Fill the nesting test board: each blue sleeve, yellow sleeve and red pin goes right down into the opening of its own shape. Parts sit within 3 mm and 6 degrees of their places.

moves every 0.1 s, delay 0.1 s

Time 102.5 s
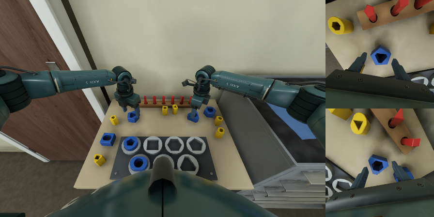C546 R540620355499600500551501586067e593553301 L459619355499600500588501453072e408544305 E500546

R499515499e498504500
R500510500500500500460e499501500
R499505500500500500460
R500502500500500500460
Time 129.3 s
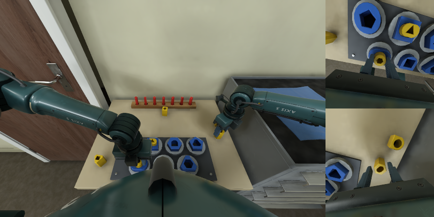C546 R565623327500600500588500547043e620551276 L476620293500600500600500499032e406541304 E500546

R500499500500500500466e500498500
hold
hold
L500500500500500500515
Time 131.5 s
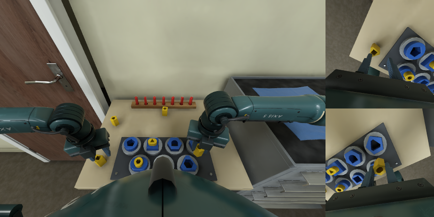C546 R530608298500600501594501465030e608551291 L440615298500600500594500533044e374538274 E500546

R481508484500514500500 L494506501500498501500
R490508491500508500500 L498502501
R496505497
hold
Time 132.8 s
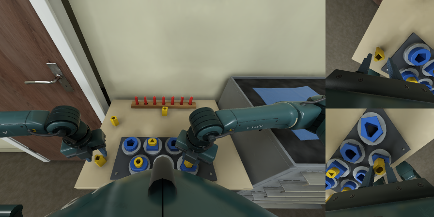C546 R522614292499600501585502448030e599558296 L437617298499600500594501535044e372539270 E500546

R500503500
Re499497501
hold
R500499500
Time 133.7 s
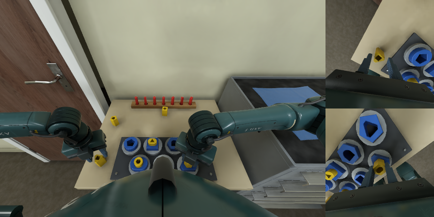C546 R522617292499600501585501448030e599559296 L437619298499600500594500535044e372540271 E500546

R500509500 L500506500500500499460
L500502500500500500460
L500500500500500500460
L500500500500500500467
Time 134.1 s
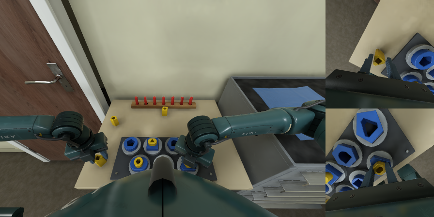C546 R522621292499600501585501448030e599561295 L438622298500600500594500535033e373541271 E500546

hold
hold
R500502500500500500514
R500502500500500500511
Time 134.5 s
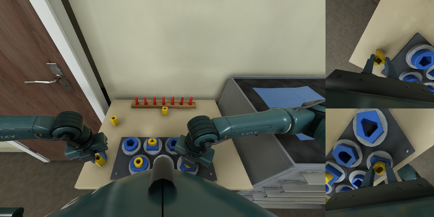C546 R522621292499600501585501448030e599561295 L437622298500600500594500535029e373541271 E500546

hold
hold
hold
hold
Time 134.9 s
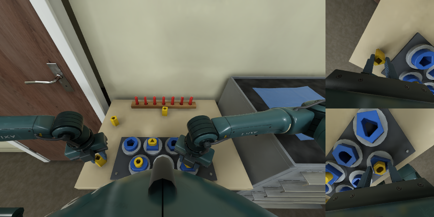C546 R522621292499600501585501448044e599561295 L438622298500600500594500535029e373541271 E500546

R500499500 L501497500500501500500
R500494500 L503492500500502500500
R501483502 L510481502500509500500
R504470507 L523468504500520500500
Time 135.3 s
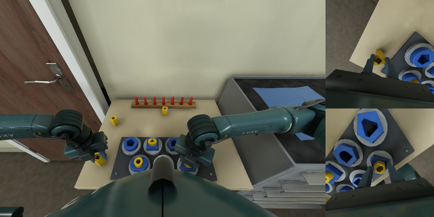C546 R522619292499600501585501448041e599560295 L438620298500600500595500532029e373540271 E500546

R510462516 L538464507500533500500e524481536
R518460528 L550470508500544500500e536479548
R524465539 L557481510500551500500e548483553
R527477546 L560492510500553500500e553490550
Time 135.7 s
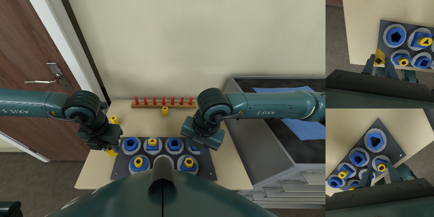C546 R528603301499600501585501448041e603551294 L456606301500600500598500479029e382533285 E500546

R529488549 L561498510500553499500e558497544
R530495551 L561500510500554499500e559501537
R530499551 L561500510500554499500e559502530
R530501551 L561501510500554499500e559503523
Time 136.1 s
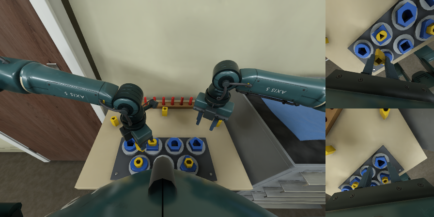C546 R539599319499600501585501448041e610546289 L479606304499600500562500421029e407531304 E500546

R530501552 L562500510500554499500
R530500551 L561500511501554499500
R528501547e493497506 L560500511501554499500
R524505541e492497507 L560501511500554499500
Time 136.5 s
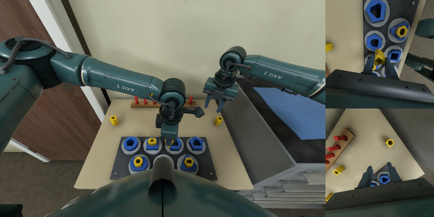C546 R554598343499600500585501448041e609546290 L508605309499600500476500403029e433532312 E500546

R517508530 L556504510500550499500
R510510517 L550510509501544499500
R504507508 L537511508501533499500
L521512505501520500500
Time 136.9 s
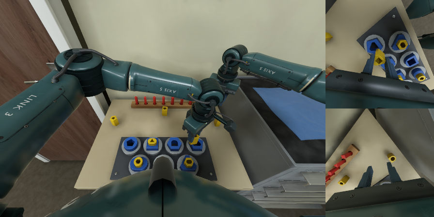C546 R561601354500600500585500448041e606546292 L531607312499600500419499441029e456537311 E500546

R499501500 L508509504501509499500
L502504502
L500501501500500500500
hold
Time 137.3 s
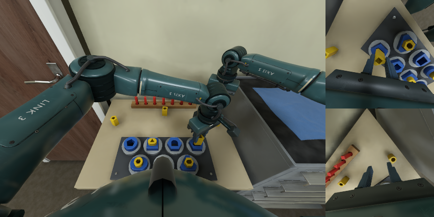C546 R561602354500600501586500448041e606546292 L535610313500600501412500452029e462540310 E500546

hold
L499501501
L499502501
L499504501
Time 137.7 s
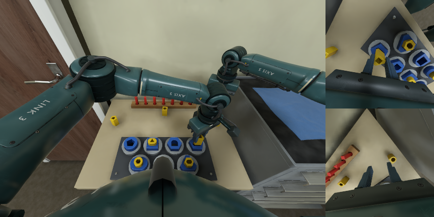C546 R561602354500600501585500448041e606546292 L535611313499600501413500452029e462540310 E500546

L499505501
L500505501
L500506500
L500505499499501500500
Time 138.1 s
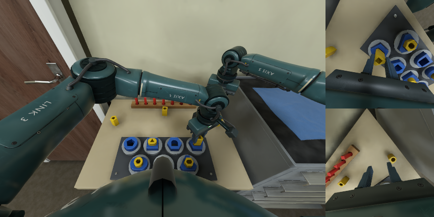C546 R561602354500600501585500448041e606546292 L535613313499600501413500451029e462541310 E500546

hold
L500500500500500500500
hold
hold
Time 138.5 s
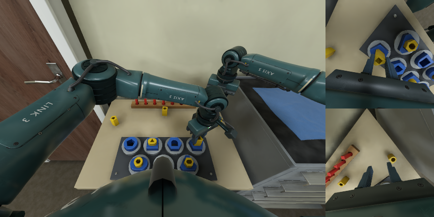C546 R561602354500600501585500448041e606546292 L535614313499600500412499452029e462542310 E500546

R500500500500498500500 L500504500
R501499500500494500500 L500512500
R502498497500483500500 L500516500
R504499495500469500500 L500514500
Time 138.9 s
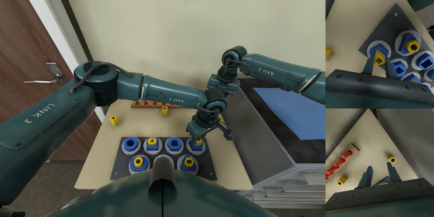C546 R561602354500600501589500454041e606546292 L535617313499600500412499452029e463543310 E500546

R506500492500457500500 L500509500
R508500491500448500500 L500503501500500500515
R508500490500444500500 L500500500500500500512
R508502490500442500500 L500500500
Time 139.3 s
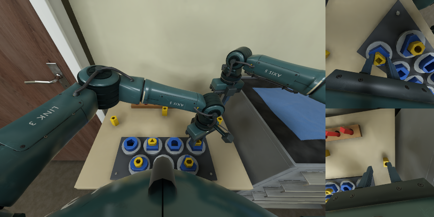C546 R564601351500600501598500519041e609546290 L535620313499600500412499452038e463545310 E500546

R508509490499443500500
R508520491499443500500e508503491
R507529491500446500500 L500496500
R507533492500452500500 L500491500
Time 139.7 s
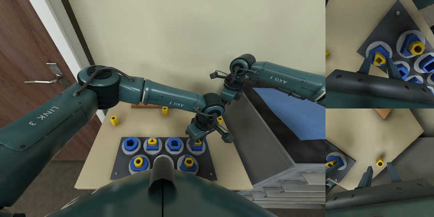C546 R567607347500600500551500586041e613547286 L535620313499600500412499452041e463546309 E500546

R505529494500465500500 L497486501500499500500
R503519497500480500500 L491484503500498500500
R501509499500491500500 L478488507500496500500
R501503499 L464494512500494500506
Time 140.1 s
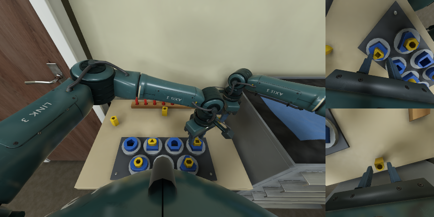C546 R569618344500600500509500600041e614551284 L532614314499600500413499450041e461542310 E500546

L453499517500491500500
R500500500 L447501519500490500500
L444500519500490500500
L443500519500489500500
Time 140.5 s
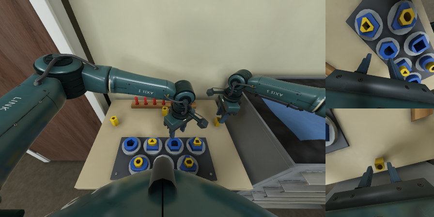C546 R569618344500600500508500600041e614551284 L515614321500600500419500441047e443540313 E500546

L442500520500489500500
L444500520500489501500
L443500520500489501500
L443501520500490501500e458495484
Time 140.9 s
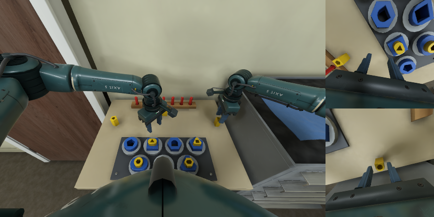C546 R569618344500600500508500600041e614551284 L490614329500600501430500429047e421539310 E500546

L442501520500489500500
L444500520500489500500
L443500520500489500500
L444500520500490501500
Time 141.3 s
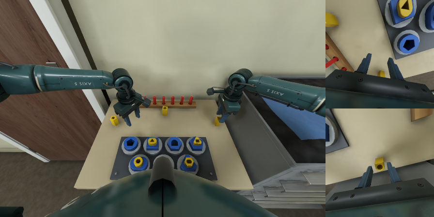C546 R569617344500600500508500600041e614551284 L463613339500600501444501417047e403537302 E500546

L447502519500490501500
L454505516500491501500
L467507511500494500500e489501491
L481509506500497500500
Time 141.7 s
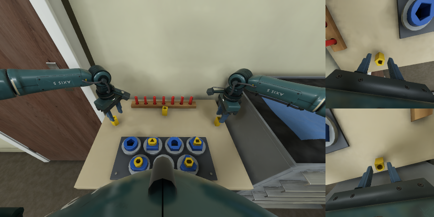C546 R569618344500600500508500600041e614551284 L442614347499600500456500410047e393538295 E500546

L493507503
L498504501
hold
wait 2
R500501500
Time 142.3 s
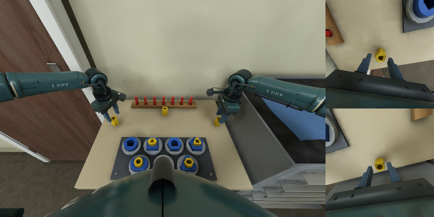C546 R569618344500600500508500600041e614551284 L439617348500600500457500410047e391539294 E500546

R500507501
R500513501501499499500
R500512500
R500509499500500500460
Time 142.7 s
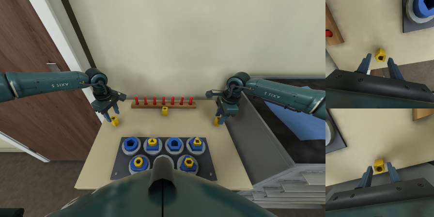C546 R569622344500600501507499600041e614552284 L439617348499600500457500410047e391539294 E500546

hold
hold
hold
hold
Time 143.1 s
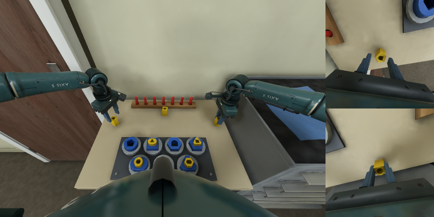C546 R569623344500600501508499600026e613553284 L439617348499600500457500410047e391539294 E500546

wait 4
R499496500500499500500
R496489498500496500500
R486477492500489500500
R476468486500481500500
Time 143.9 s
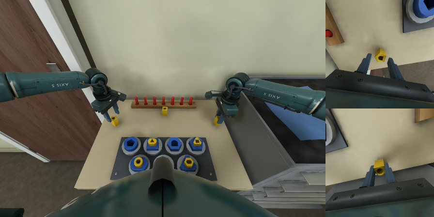C546 R568621344500600501505499600026e614552284 L439617348499600500457500410047e391539294 E500546

R464469480500471500500
R456477475499464500500e490490512
R451488472499461500500e485493516
R450496472500460500500
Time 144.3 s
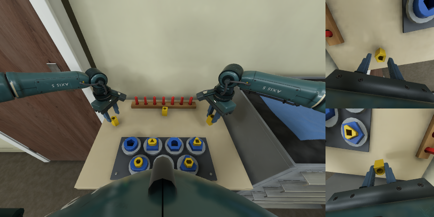C546 R551608335500600501459499591026e612548287 L439617348499600500457500410047e391539294 E500546

R450500472500459500500
R450500472499459500500
R450500472499460500500
R451500473500461500500
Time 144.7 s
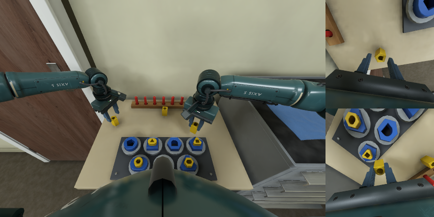C546 R529608323500600501415500552026e603548295 L439617348499600500457500410047e391539294 E500546

R457503476500465500500
R465506481500472500500
R478508488499482501500
R489508494499491501500
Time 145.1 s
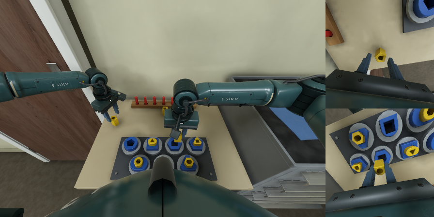C546 R512609313500600501400500507026e589549303 L439617348499600500457500410047e391539294 E500546

R496505498500497501500
R499502499
hold
hold
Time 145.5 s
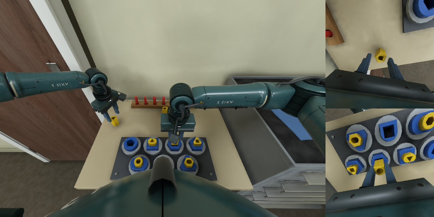C546 R510611312499600501400499502026e587550304 L439617348499600500457500410047e391539294 E500546

hold
R501501501499500499500
R501503500
R501505500499500500500
R500505500
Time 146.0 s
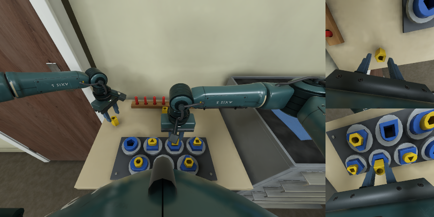C546 R511612312500600500400500502026e587551304 L439617348499600500457500410047e391539294 E500546

R500505500
R500505500
R500504500
hold
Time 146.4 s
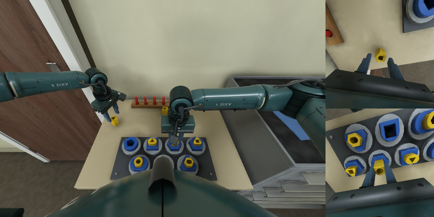C546 R511614312499600499400499502026e587552304 L439617348499600500457500410047e391539294 E500546

R500500500
hold
R500501500 L500501500500499500500
R500508500 L499507500
R500515500 L499513500500498500500
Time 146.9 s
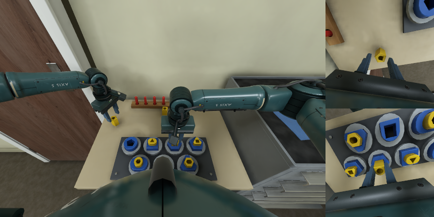C546 R511615312499600499400499502026e587552304 L439617348499600501458500409047e391539294 E500546

R500516500 L499513500
R500512500 L500509500500500500460
R500506500 L500504500500500500460
L500501500500500500460
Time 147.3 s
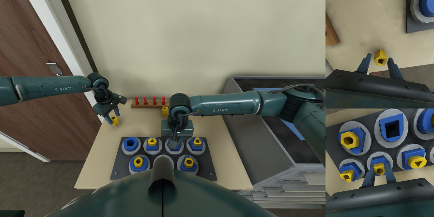C546 R511620312499600499400499502026e586555303 L438622348499600500459500409043e392541295 E500546

L500500500500500500462
hold
hold
R500501500500500500514
R500501500500500500512
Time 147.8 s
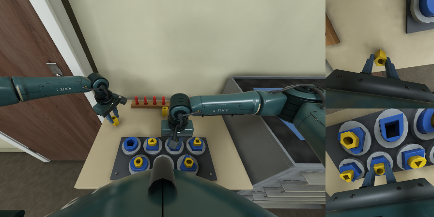C546 R511621312499600499400499502026e586555303 L438622348499600500459500409031e392542295 E500546

hold
hold
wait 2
R501500500 L500499500
R501495500 L501495499
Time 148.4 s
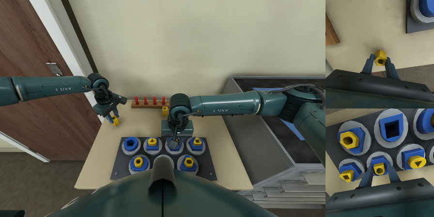C546 R511620312499600500400499502038e586555303 L438622348499600500459500409031e392542295 E500546

R500489502 L504488496500498500500
R498484508500501500500 L511475487500495500500
R496484517 L519467477500492500500
R494490533500503500500 L527469467500488500500
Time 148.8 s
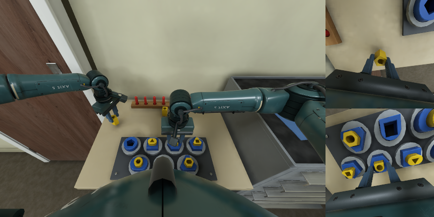C546 R511617314499600499400499503038e586553304 L440617345499600500462500407031e391539294 E500546

R491497546500504500503 L533478460500485500500e500487499
R489501554501504500500 L536489456499484500500e506488504
R488500558501504500500 L536497456499484500500e510494508
R488500559501505500500 L532504461499486500500e511500510
